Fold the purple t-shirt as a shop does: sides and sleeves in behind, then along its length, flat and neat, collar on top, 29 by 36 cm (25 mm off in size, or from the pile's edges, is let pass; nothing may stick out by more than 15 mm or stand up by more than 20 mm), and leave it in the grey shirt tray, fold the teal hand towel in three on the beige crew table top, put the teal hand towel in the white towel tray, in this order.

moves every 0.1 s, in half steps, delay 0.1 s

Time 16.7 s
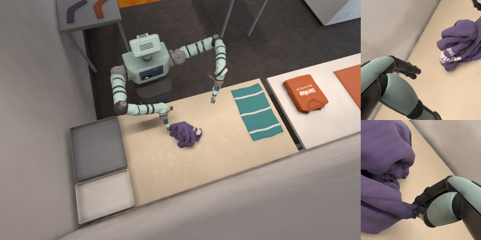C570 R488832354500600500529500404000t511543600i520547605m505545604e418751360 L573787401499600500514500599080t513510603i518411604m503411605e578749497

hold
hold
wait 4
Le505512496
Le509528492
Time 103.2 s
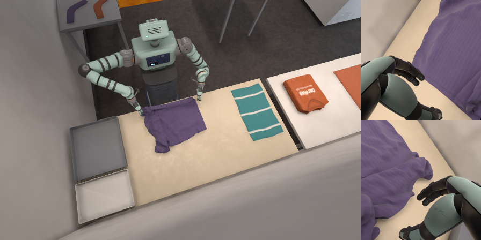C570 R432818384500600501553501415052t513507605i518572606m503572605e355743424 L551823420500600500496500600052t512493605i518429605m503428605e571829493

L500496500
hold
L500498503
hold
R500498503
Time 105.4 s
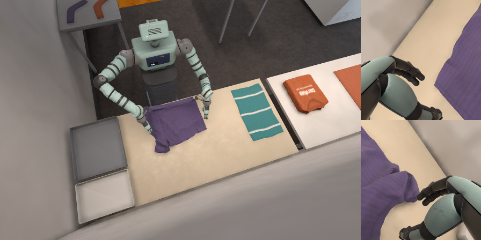C570 R454820343500600501553501415052t513507605i518572606m503572605e386745401 L563825376500600501483499599052t512494605i518429605m503428605e563818462

R538498433497500500500 L517498428499492498500
R533500437 L517498433497494500500
R521498463 L510496460
hold
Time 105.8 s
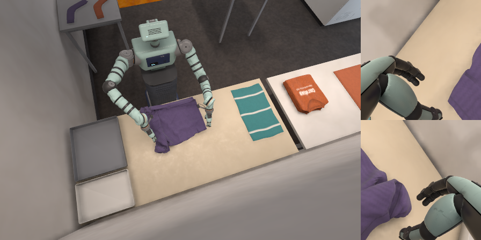C570 R461820330500600501553501415052t513507605i518572606m503572605e397750397 L567826362500600501479499598052t512494605i518429605m503428605e561810453

hold
hold
hold
hold
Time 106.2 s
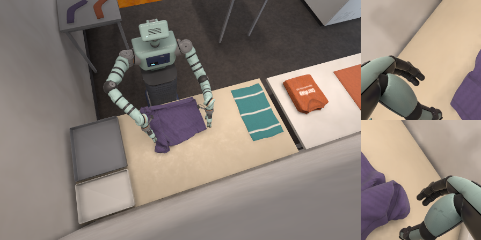C570 R461820330500600500553500415052t513507605i518572606m503572605e397750397 L566825362500600500479500598052t512494605i518429605m503428605e561810453

R500500500
R500498500
hold
hold
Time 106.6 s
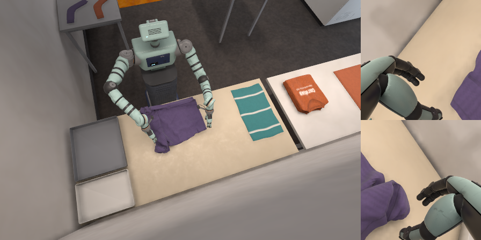C570 R461820330500600500553500415052t513507605i518572606m503572605e397750396 L567825362500600500479500598052t512494605i518429605m503428605e561810453

hold
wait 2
L498498507 B502500500
L498498513 B505500500
L496498514 B507500500
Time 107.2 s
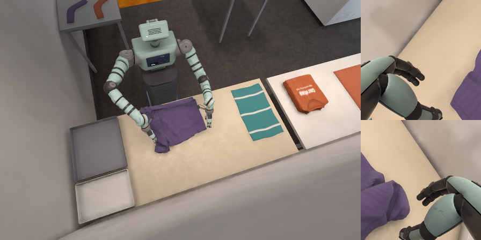C570 R462820329500600500553500415052t513507605i518572606m503572605e397750395 L567825363500600500479500598052t512494605i518429605m503428605e561811453

L496498517 B508500500
L495496522 B510499500
L494496526 B512499500
L492496528 B514499500
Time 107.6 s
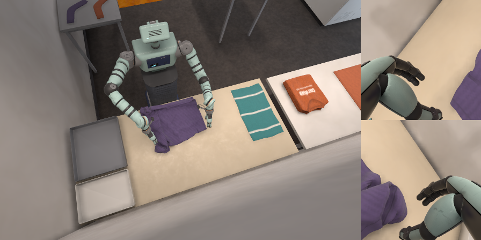C570 R463820325500600500553500415052t513507605i518572606m503572605e398750391 L567825363500600500479500598052t512494605i518429605m503428605e563814451

R498498501 L492498531 B515499499
L492498531 B515500499
L492498531 B515500500
L493496532 B515499500
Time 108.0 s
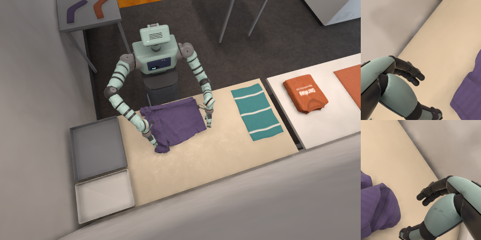C570 R464820318500600500553500415052t513507605i518572606m503572605e400751385 L566825362500600500479500598052t512494605i518429605m503428605e566818449

L493496532 B514499500
L492496531 B514500500
L494496526 B513500500
L495498522 B511499500
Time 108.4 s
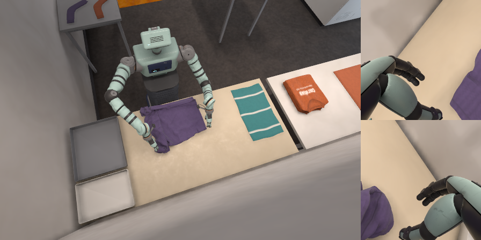C570 R466820312500600500553500415052t513507605i518572606m503572605e401750379 L566825362500600500479500598052t512494605i518429605m503428605e568821447

L494496521e494510505 B510499500
L494496518 B508500500
L496498514 B505500500
B503500500
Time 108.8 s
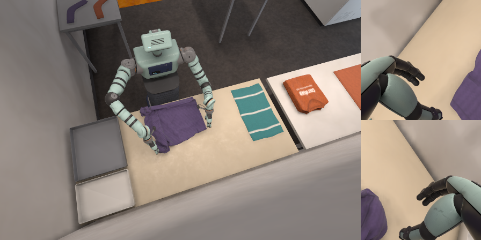C570 R466820309500600500553500415052t513507605i518572606m503572605e402750375 L566825362500600500479500598052t512494605i518429605m503428605e568823446

hold
L500496503
hold
hold
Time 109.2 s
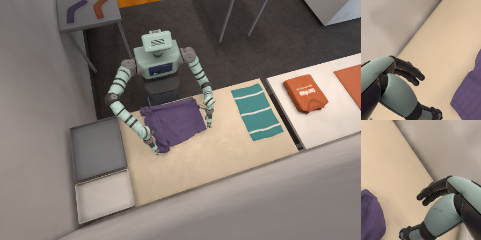C570 R467820308500600500553500415052t513507605i518572606m503572605e402750375 L567825362500600500479500598052t512494605i518429605m503428605e568823445

R517510504499496498500 L499516498i500501500
R533522508496490498500 L499536496t500499500m500501500
R539526509495488497500 L502542496t501496500i500503500
R538524507495488497500 L500540494t500499500i500501500
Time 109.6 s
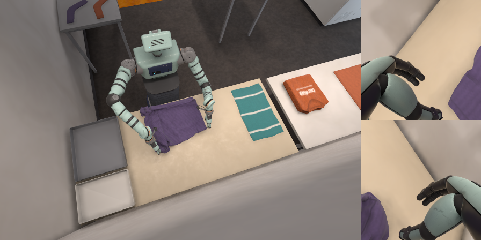C570 R473824309502600498558497419052t513507605i518572606m503572605e406754374 L567832361500600500479500598051t512493605i518430605m503429605e567825447

R538524510495490497500 L499540496t500497500i500503500m500502500
R538524510496490495500 L499540496t500501500i500500501m501500500
R536524508496488495500 L499540496t500499500i500499500m500501500
R533524508495488497500 L500538497i500499500
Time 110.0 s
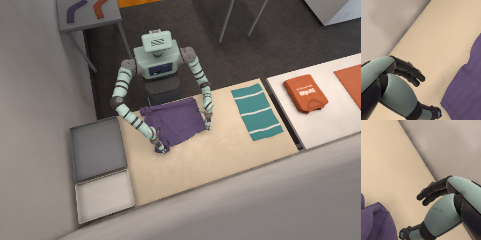C570 R480830310504600496564494423052t513507605i518572606m503572605e411759373 L567841360500600500479500598048t513491605i518431606m504430605e566827450

R521512506 L500522500
L498504501
R501496504499500498500
hold
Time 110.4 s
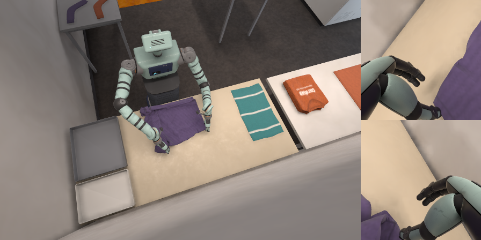C570 R484832311506600494567491426052t513507605i518572606m503572605e412761372 L567845359500600500479500598048t513491605i518430605m503430605e566828451

R498498504
R500500503500502500500t500501500i500499500m500499500 L498498501500498500500
R504510505501512502500t500504500i499497500m500498500 L500506500500490500500
R511522507501524502500t500501500i500499500 L503516500500482500500
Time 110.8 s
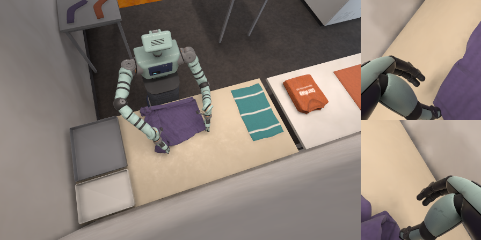C570 R484833311505600494565492425051t513507605i518571606m503571605e414761372 L567845359500600500477500597048t513491605i518430605m503430605e565829451

R514528507501530502500t500505500i500497500m500498500 L503520500500478500500
R512530505501530502500t500513498i500492499m500495499 L501518502500478500500
R508530503501530502500t500501500i500499500m500499500 L500518503499484498500
R503532503501530502500 L500518503499490498500
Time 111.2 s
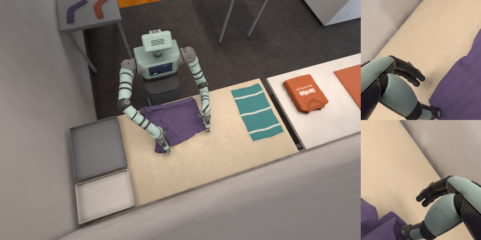C570 R487840311503600495547494412038t513516604i518565605m503567605e421764372 L567850359500600500463500593048t513491605i518430605m503430605e562831451

R501538504501522502500 L498516501500492500500
R500542503500514500500 L498514501500492500500
R498538504500512500500 L498510501500492500500
R498528504500510500500 L498506501500494500500
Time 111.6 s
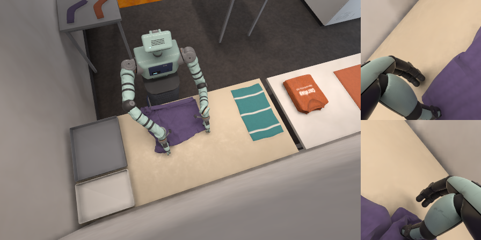C570 R488850312502600495533495406045t513511605i518568606m503569605e426770373 L567855359500600500456500590048t513491605i518430605m503430605e560832451

R498514501 L498502501500496500500t501500500
R500504503
hold
Rt500499499 Lt502501500
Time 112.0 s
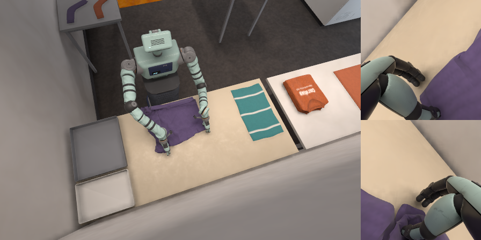C570 R488853312502600495530495405045t513511605i518568606m503569605e427772373 L567855359499600500454499589048t512491605i518430605m503430605e560832451

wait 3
R498496501t499499500
Lt503500500
hold
hold
Rt500503501i500498500m500499500 Lt501497500i500502500m500501500
Rt501513499i500492499m500496499 Lt501487499i500508499m500504499
Rt501505500i500497500m500498500 Lt501496500i500502500m500501500
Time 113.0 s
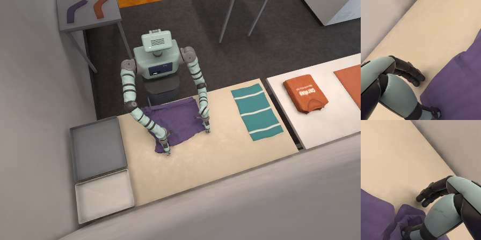C570 R488853312502600495530495405041t512513604i518566605m503567605e427772373 L567855359499600501454499589044t512489604i518433605m503431605e560832451

Rt501514498i499491499m500494499 L500502503499500498500t501485498i500508499m500505499
Rt500498500i499500500m500500501 Lt500500501i500500501m500502501
Ri500501500m500498500 Lt500496500i500503500m500501500
Rt499497501i501501500m500498500 Lt501487498i500509499m500505500
